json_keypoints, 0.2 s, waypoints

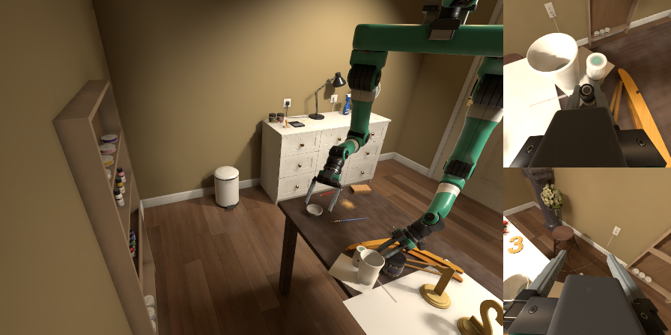R 325 -215 1054, 84 0 -54, 0 -100 0, 80. L 221 31 832, 41 -58 -70, -82 -58 -1, 24. Base. Camera 1119 -35 1638, -75 -45 -48, -52 85 2
{"right": {"points": [224.1, -214.6, 1119.2, 324.9, -164.6, 1054.0, 324.9, -264.6, 1053.9]}, "left": {"points": [171.3, 101.0, 916.4, 202.8, 18.5, 832.2, 239.0, 44.0, 832.4]}, "base": [0.0, 0.0, 0.000]}

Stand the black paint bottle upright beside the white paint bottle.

{"right": {"points": [224.0, -214.6, 1119.2, 324.8, -164.5, 1054.1, 324.8, -264.5, 1053.9]}, "left": {"points": [167.6, 103.7, 939.0, 208.3, 28.4, 854.3, 224.6, 39.9, 854.3]}, "base": [0.0, -0.3, 0.000]}
